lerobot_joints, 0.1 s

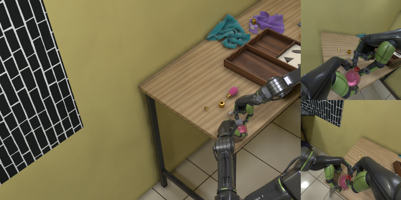R joints 73 28 -82 110 -136 69 -97, 479 25 84, -5 31 -95, 99 15 0, 5, tips 15 32 124, 16 60 126, 6 44 66, -10 41 59, -22 41 54. L joints 33 40 -49 105 64 -37 49, 478 34 35, -13 -78 -62, -99 17 0, 49, tips 15 -14 124, 24 -77 125, 6 -80 125, -10 -43 56, -22 -42 51. Torso joints 388. Base. Camera -341 1044 1484, 59 -42 -69, -66 -74 -12
{"right_j1.pos": 72.8, "right_j2.pos": 27.8, "right_j3.pos": -81.6, "right_j4.pos": 110.2, "right_j5.pos": -136.1, "right_j6.pos": 69.5, "right_j7.pos": -97.4, "right_grip.pos": 5, "right_thumb_x.pos": 15.0, "right_thumb_y.pos": 31.9, "right_thumb_z.pos": 124.3, "right_index_x.pos": 15.9, "right_index_y.pos": 60.0, "right_index_z.pos": 125.5, "right_middle_x.pos": 6.5, "right_middle_y.pos": 44.2, "right_middle_z.pos": 66.5, "right_ring_x.pos": -9.8, "right_ring_y.pos": 40.9, "right_ring_z.pos": 59.2, "right_little_x.pos": -21.5, "right_little_y.pos": 40.6, "right_little_z.pos": 53.6, "left_j1.pos": 32.9, "left_j2.pos": 40.2, "left_j3.pos": -48.7, "left_j4.pos": 105.0, "left_j5.pos": 63.7, "left_j6.pos": -37.3, "left_j7.pos": 49.4, "left_grip.pos": 51, "left_thumb_x.pos": 15.0, "left_thumb_y.pos": -14.4, "left_thumb_z.pos": 124.2, "left_index_x.pos": 23.5, "left_index_y.pos": -77.4, "left_index_z.pos": 125.4, "left_middle_x.pos": 6.1, "left_middle_y.pos": -79.7, "left_middle_z.pos": 125.5, "left_ring_x.pos": -9.7, "left_ring_y.pos": -43.1, "left_ring_z.pos": 55.7, "left_little_x.pos": -21.8, "left_little_y.pos": -41.6, "left_little_z.pos": 51.0, "t1.pos": 388.5, "forward.pos": 0.0, "left.pos": 0.0, "turn_left.pos": 0.0}

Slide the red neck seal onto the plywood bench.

{"right_j1.pos": 73.9, "right_j2.pos": 27.9, "right_j3.pos": -80.9, "right_j4.pos": 110.5, "right_j5.pos": -134.7, "right_j6.pos": 70.4, "right_j7.pos": -97.6, "right_grip.pos": 0, "right_thumb_x.pos": 15.3, "right_thumb_y.pos": 36.5, "right_thumb_z.pos": 123.3, "right_index_x.pos": 15.9, "right_index_y.pos": 55.2, "right_index_z.pos": 123.9, "right_middle_x.pos": 6.4, "right_middle_y.pos": 44.1, "right_middle_z.pos": 66.2, "right_ring_x.pos": -9.9, "right_ring_y.pos": 41.0, "right_ring_z.pos": 59.1, "right_little_x.pos": -21.3, "right_little_y.pos": 40.6, "right_little_z.pos": 53.4, "left_j1.pos": 33.0, "left_j2.pos": 40.2, "left_j3.pos": -48.7, "left_j4.pos": 105.0, "left_j5.pos": 63.7, "left_j6.pos": -37.4, "left_j7.pos": 49.4, "left_grip.pos": 36, "left_thumb_x.pos": 17.4, "left_thumb_y.pos": -42.5, "left_thumb_z.pos": 118.1, "left_index_x.pos": 22.1, "left_index_y.pos": -64.4, "left_index_z.pos": 123.4, "left_middle_x.pos": 5.7, "left_middle_y.pos": -65.7, "left_middle_z.pos": 122.2, "left_ring_x.pos": -9.8, "left_ring_y.pos": -43.4, "left_ring_z.pos": 55.6, "left_little_x.pos": -21.1, "left_little_y.pos": -40.8, "left_little_z.pos": 51.7, "t1.pos": 388.5, "forward.pos": -0.2, "left.pos": -0.2, "turn_left.pos": 0.0}
